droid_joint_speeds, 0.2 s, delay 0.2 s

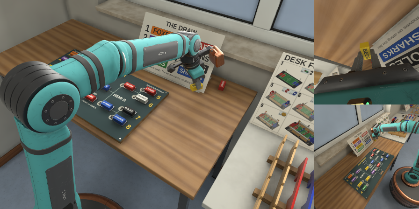R joints -7 7 101 -11 57 35, 778 47 884, 29 -13 -95, 40 92 0, 23. Camera 108 -400 1556, 49 51 -71, 72 -69 0

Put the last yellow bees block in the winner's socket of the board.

[-0.42, -0.01, 0.00, -0.18, 0.31, 1.13, 1.00]
